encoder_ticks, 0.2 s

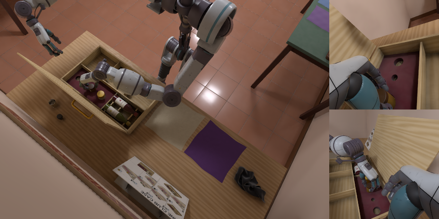R joints 71 82 -70 82 132 -77 -50, 528 -561 1084, -32 27 -91, 65 76 0, 60, tips 21 18 153, 30 98 155, 6 98 155. L joints 49 -1 -64 90 26 -71 18, 552 -326 887, -1 0 -100, -62 79 1, 29, tips 22 -32 153, 30 -79 154, 6 -83 154. Torso joints 560. Base. Camera 906 425 2197, -36 -18 -91, -59 80 8
2861,2984,1248,2982,3545,1168,1478,60,21,18,153,30,98,155,6,98,155,2600,2042,1316,3067,2340,1238,2255,29,22,-32,153,30,-79,154,6,-83,154,560,0,0,2048

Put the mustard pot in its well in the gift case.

2861,2985,1248,2983,3545,1169,1478,60,21,18,153,30,98,155,6,98,155,2598,2042,1315,3064,2338,1242,2254,14,22,-48,149,29,-70,152,6,-76,153,560,0,0,2048
